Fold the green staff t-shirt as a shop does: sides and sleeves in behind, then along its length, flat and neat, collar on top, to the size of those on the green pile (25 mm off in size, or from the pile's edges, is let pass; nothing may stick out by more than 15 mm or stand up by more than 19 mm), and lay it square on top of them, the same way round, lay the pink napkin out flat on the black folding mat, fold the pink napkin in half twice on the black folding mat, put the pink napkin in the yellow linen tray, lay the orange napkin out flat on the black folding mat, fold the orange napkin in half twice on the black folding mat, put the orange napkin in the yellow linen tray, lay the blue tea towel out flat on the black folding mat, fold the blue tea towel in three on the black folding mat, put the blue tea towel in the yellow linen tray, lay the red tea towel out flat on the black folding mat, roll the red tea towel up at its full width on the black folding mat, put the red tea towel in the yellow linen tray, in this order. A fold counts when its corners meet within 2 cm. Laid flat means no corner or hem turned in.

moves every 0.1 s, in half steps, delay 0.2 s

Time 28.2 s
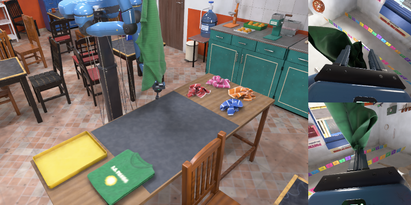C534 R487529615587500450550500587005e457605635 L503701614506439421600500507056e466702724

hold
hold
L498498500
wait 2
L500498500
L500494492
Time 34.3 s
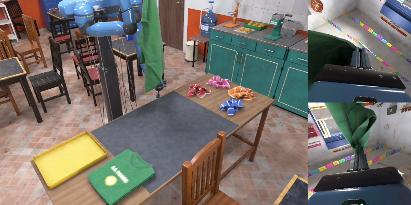C534 R487529615587500450550500587005e457605635 L505686595506439421600500507007e470698711

hold
hold
hold
hold
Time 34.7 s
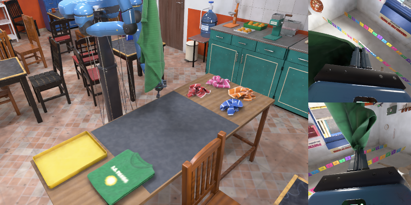C534 R487529615587500450550500587005e457605635 L505686595506439421600500507007e470698711

hold
hold
hold
hold
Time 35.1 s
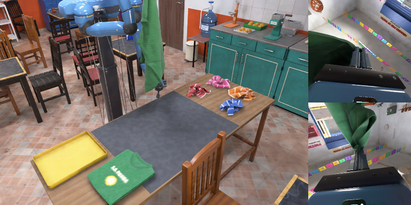C534 R487529615587500450550500587005e457605635 L505686595506439421600500507007e470698711

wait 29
R498508494498500500500 L530480498500492500500
R498516484 L560460495500482502500
R498518478 L574452495502478502500
R498520476 L580452497502478502500
R496522478498502500500 L584448501502476504500
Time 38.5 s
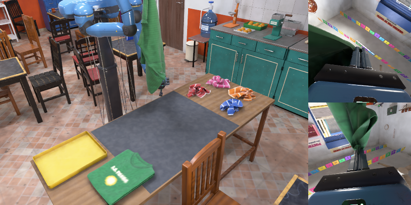C534 R487531613587500450550500587005e456607633 L513680594513439422599501516007e472697710

R492522478 L584444505504476506500
R492524478498500502500 L584440513504476506500
R492524476498502502500 L584438519502476506500
R490528476 L584436521504478506500
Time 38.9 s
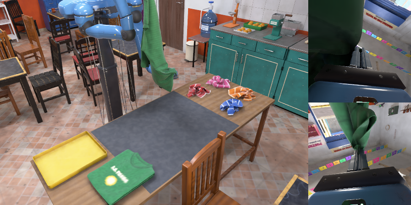C534 R486536608586500450550501586005e454613628 L532668594528441424594503533007e475696708

R490530474 L584434525504478508500
R490530474498500500500 L580434529504480508500
R488528474498502502500 L577432531506480508500
R486528472 L571432535506482508500
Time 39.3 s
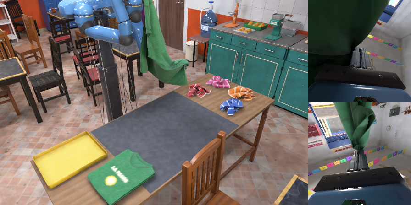C534 R484543602586500449551503586005e450619622 L551654599544445429587507548007e480694707

R486530474 L563434537506484508500
R484526476 L553444537506488506500
R486520480 L545452533506492504500
R488520482500502502500 L543456533506492504500
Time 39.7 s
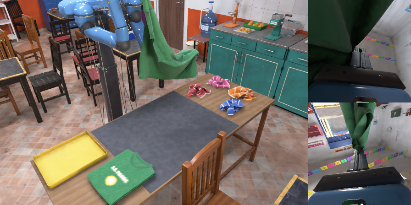C534 R481549596585500448552504585005e445626617 L566640606555451432580509559007e485692706

R486526480 L543446541506492504500
R482532478 L543438549508492506500
R478532476 L537436551510494504500
R476534474500502500500 L529436546510496502500
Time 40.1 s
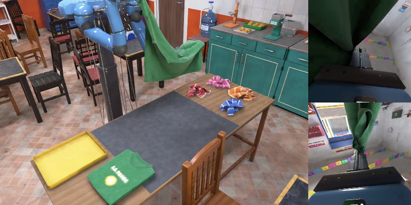C534 R478555591585501447553504585005e440632613 L576629614561457433576508564007e490690706

R474534476 L519438546510498502500
R474534480 L511438548512498500500
R472532482 L503442550514500498500
R472532482500502502500 L495444550514502496500
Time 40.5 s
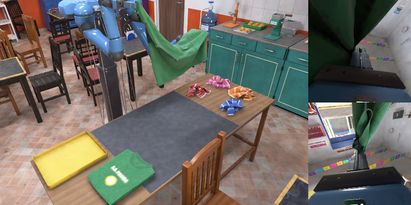C534 R473563585584501446554504584005e433640608 L582615625563463432575504566007e497687706

R472532484 L487450546514504494500
R474532486 L483452542516504492500
R472532486502502500500 L477452542516504490500
R472530486 L473456544518506490500
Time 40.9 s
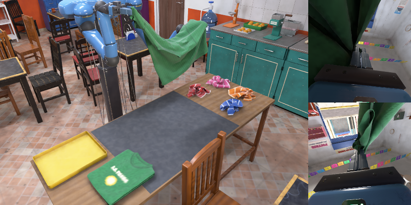C534 R467570582584502446554504584005e425647605 L580604635561469427576494565007e503684708

R472530486 L467462543518506490500
R472530488502500500500 L463468541518506488500
R474528492 L461474539520506486500
R474526494 L459478537520506486500
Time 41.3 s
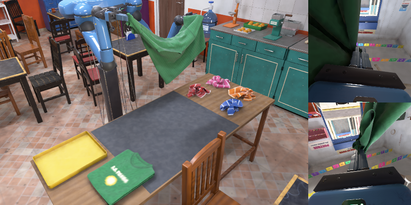C534 R462577578583502445555503584005e418655604 L574595644555475420577479560007e509681710

R474526496502502500500 L459482537520506484500
R474524498 L459484535520506484500
R476522496 L459490535520504484500
R476520496502500498500 L459494533522504484500
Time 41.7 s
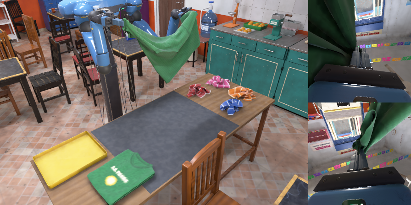C534 R456584577583503444556502583005e411661604 L565591653549482415576461552007e514678713

R478520498 L462498529522504486500
R480518498 L464502527520504486500
R480516498 L466502525518502486500
R482514500502502500500 L470502524516502486500
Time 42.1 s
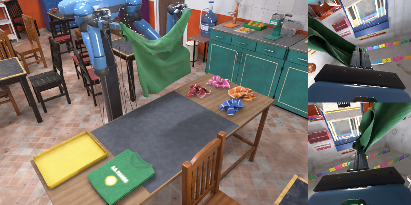C534 R451588576583503444556501583005e405666604 L556590660545491411572445542007e518675716

R490508502 L482502514510502492500
R498502500500500500500
R500500500
hold
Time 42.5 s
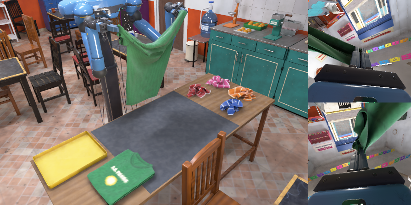C534 R448591576583503444556500583005e401669605 L551591664544496410568435536007e521673718

hold
hold
hold
L498498502
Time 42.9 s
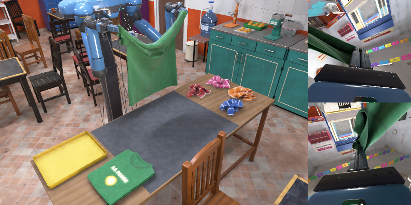C534 R448591576583503444556500583005e401669605 L552591663544496410568436536007e521673718

hold
hold
hold
hold
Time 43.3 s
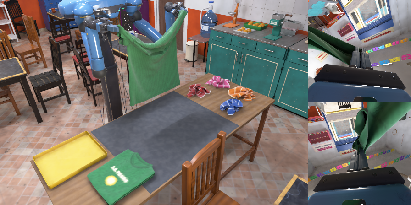C534 R448591576583503444556500583005e401669605 L551591664544496410568436536007e521673718

hold
hold
hold
hold
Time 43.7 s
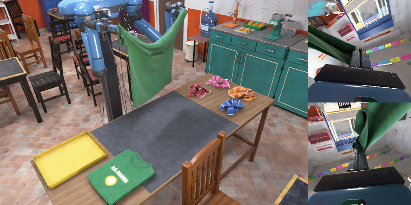C534 R448591576583503444556500583005e401669605 L551591664544496410568436536007e521673718

hold
hold
hold
hold
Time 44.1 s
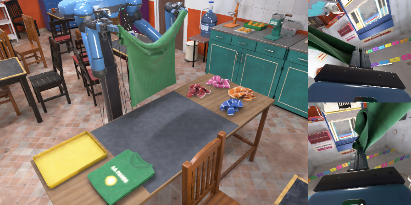C534 R448591576583503444556500583005e401669605 L551591664544496410568436536007e521673718

hold
hold
hold
hold
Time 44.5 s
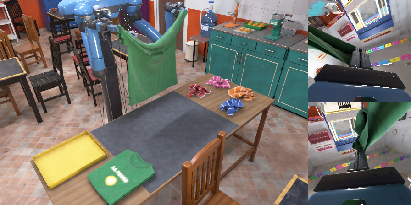C534 R448591576583503444556500583005e401669605 L551591664544496410568436536007e521673718

hold
hold
hold
hold
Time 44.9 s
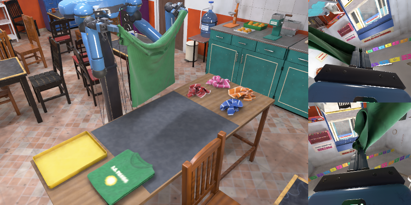C534 R448591576583503444556500583005e401669605 L551591664544496410568436536007e521673718

hold
hold
hold
hold
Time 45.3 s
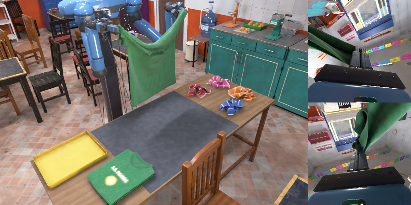C534 R448591576583503444556500583005e401669605 L551591664544496410568436536007e521673718

hold
hold
hold
hold
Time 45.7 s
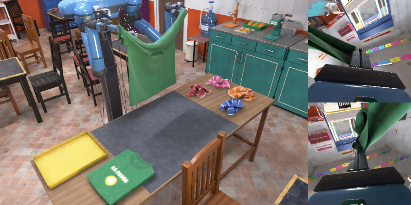C534 R448591576583503444556500583005e401669605 L551591664544496410568436536007e521673718

hold
hold
hold
hold
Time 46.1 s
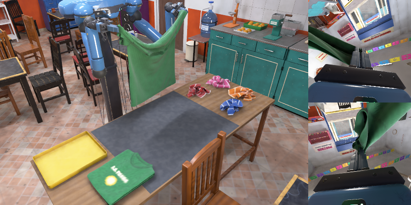C534 R448591576583503444556500583005e401669605 L551591664544496410568436536007e521673718

hold
hold
hold
hold
hold
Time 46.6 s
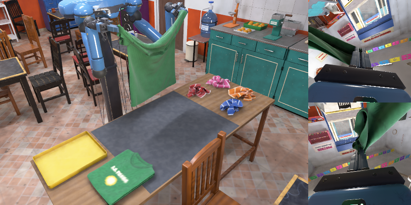C534 R448591576583503444556500583005e401669605 L551591664544496410568436536007e521673718

hold
hold
R500500500 L498502500
R500506500e500508500 L498508500e500508500
R500516500e500518500 L500516502e502516500
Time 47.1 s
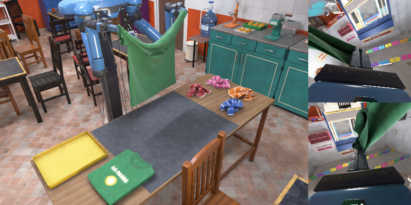C534 R448591576583503444556500583005e401669605 L551591664544496410568436536007e521673718

R498526500e500528498 L500526502e504526500
R500534502e500536498 L500534500e502534500
R500542502e500544502 L500542500e498542500
R500550500e496552508 L500548500e494548504
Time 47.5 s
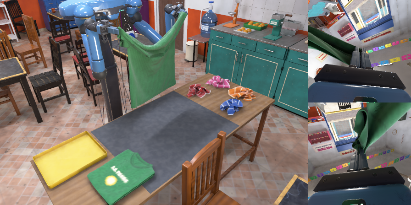C534 R448595576583503444556500583005e401673605 L551595664544496410568436536007e521677718

R498548500e496550506 L500548502e494548504
R498544500e498546504 L498544502e496546502
R498536502e500538498 L498538500e502538500
R500536502e502538498 L500536500e502538498
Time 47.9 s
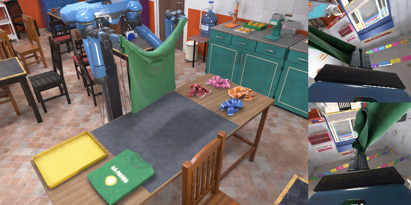C534 R448605576583503444556500583005e400683606 L551605664544496410568436536007e520687719

R500540500e500540500 L500540500e502538500
R500542500e500542502 L500542500e500542502
R500538500e500540500 L500538502e502540500
R498538500e500540500 L498538502e502540500
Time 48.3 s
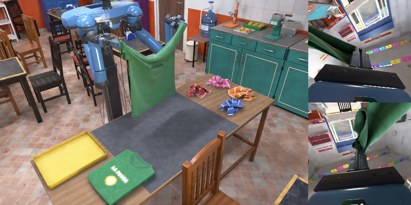C534 R448614576583503444556500583005e400692606 L551614664544496410568436536007e520696719

R498542502e498542500 L498542502e500542500
R498540502e500540498 L500540500e502540500
R500538500e500538498 L500538500e502538500
R500540500e500540500 L500540500e500540500
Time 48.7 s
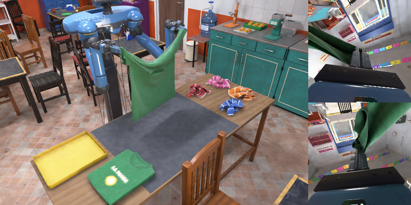C534 R448624576583503444556500583005e400702607 L551624664544496410568436536007e520705719

R500540500e500542500 L500540500e500542500
R500538500e500540500 L498540502e502540500
R498540502e500542500 L498540502e500540500
R498540502e500542500 L500540500e500540500
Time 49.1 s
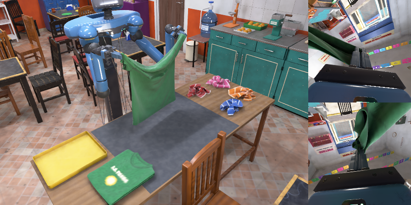C534 R448633576583503444556500583005e400711606 L551633663544496410568436536007e520714719

R500538500e500540500 L500538500e502540500
R500540500e500540500 L500540502e500540500
R500538500e500540500 L500538502e502540500
R498534502e500536496 L498536500e504536498
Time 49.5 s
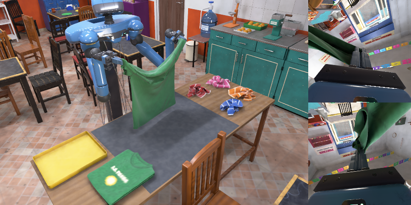C534 R448642576583503444556500583005e400720606 L551642663544496410568436536007e520724719

R498528502e502528490 L498528500e510528496
R498520500e502520494 L500518500e508520498
Re500510498 L500508502e504510500
L498502502
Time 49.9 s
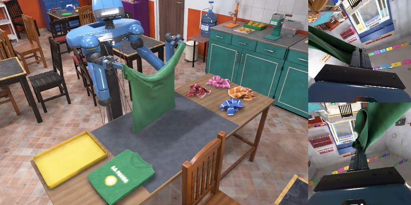C534 R448650576583503444556500583005e401727605 L551650664544496410568436536007e521731718

hold
hold
hold
hold
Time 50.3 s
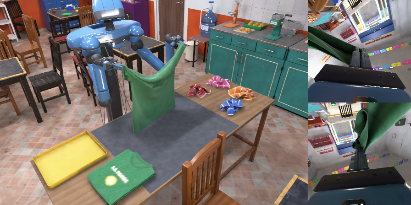C534 R448651576583503444556500583005e401728605 L551651664544496410568436536007e521733718

hold
hold
R500500502
hold
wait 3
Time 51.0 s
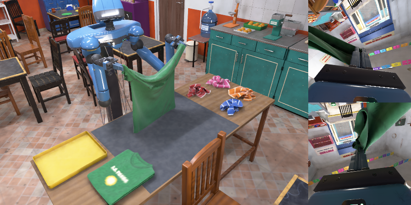C534 R448651576583503444556500583005e401729605 L551651664544496410568436536007e521733718

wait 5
R486512494500506500500 L508514512504496502500
R474528486502512500500 L518530524508492504500
R472540484502512502500 L520540528508490504500
R476548484502512502500 L520546526508490504500
R486550488502508502500 L514548516508492504500
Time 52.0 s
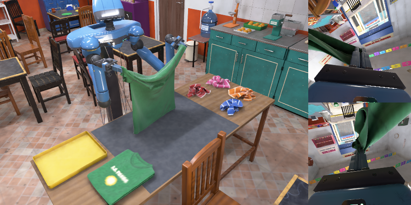C534 R445654574580504441559500580005e399731607 L553654666546499411568436536007e521734720

R498548490504504504500 L510548502
R508550486504500504500 L512552488504500502500
R514556482504500506500 L516554480506500502500
R518558478504500506500 L520556476504500502500
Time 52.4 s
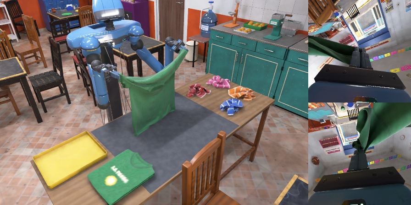C534 R442664572577507436564500577005e396740614 L556664669551505414567436536007e515741724

R520558474504500504500 L522560474504500504500
R522558470504500504500 L526560472504500504500
R525558466504500504500 L528556470504500502500
R527556466502500504500 L530556470504500502500
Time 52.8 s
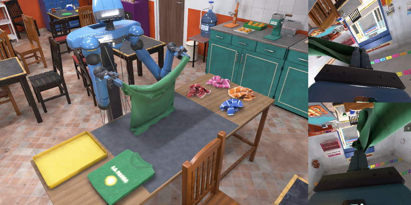C534 R446677567577512437564500577005e394748623 L561677664550509414569436534007e507747724

R529554466502502504500 L529556468504500502500
R529552466504502504500 L529554468506500502500
R527548466504500504500 L528550470506498502500
R526544470504500506500 L526546472504498504500
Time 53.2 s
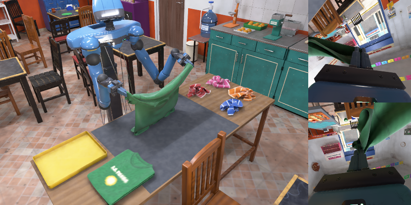C534 R452690559576516437564500577005e393752630 L567690657550513414570436531007e500751724

R524540474504500506500 L524540474504500504500
R520534478504500504500 L520532478504500502500
R516528480504500504500 L516526482504500502500
R510520486504502504500 L512518486504500502500
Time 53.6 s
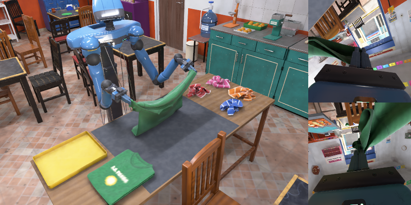C534 R458700552575521438564500577005e394752631 L573700650550517415571436529007e498752723

R504512494502502504500 L508510492504500502500
R502504498502500502500 L502504498
R500500500
hold
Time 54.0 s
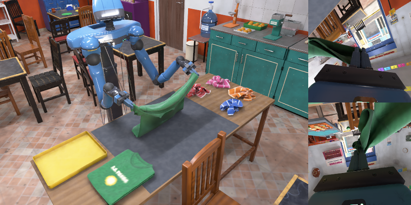C534 R461705549574525438564500577005e395752631 L577705647550520416572436527007e499751721

hold
hold
hold
hold
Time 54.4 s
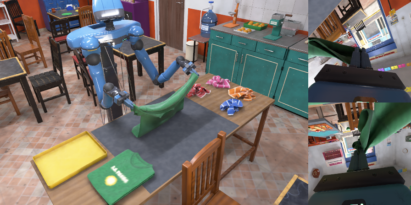C534 R461705549574526438564500577005e395752631 L576705647550521416572437527007e499751721

hold
hold
B503500500
B508500500
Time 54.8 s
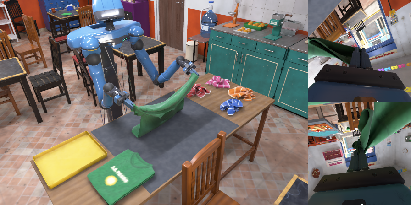C534 R461705549574526438564500577005e395752631 L576705647550521416572437527007e499751721

B514500500
B520500500
B526500500
B529500499
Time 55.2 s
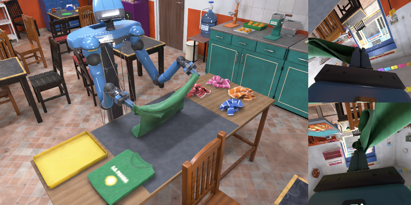C534 R463705547574525438564500577005e397752628 L578705645550520416572436527007e501751719

B531500499
B532500500
B531500500
B529500500
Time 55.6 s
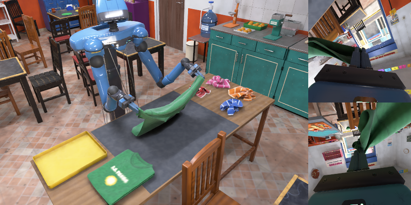C534 R471706537574526438564500577005e405752619 L587705635549521416572437527007e509752709

B526500500
B521500500
B516500500
B510500500
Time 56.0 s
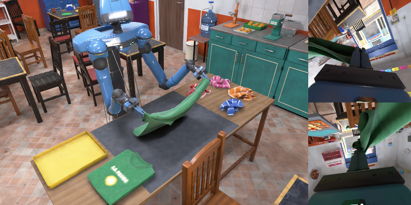C534 R480706527574526438564500577005e413752609 L595705625550521416572437527007e517751699

hold
hold
hold
hold
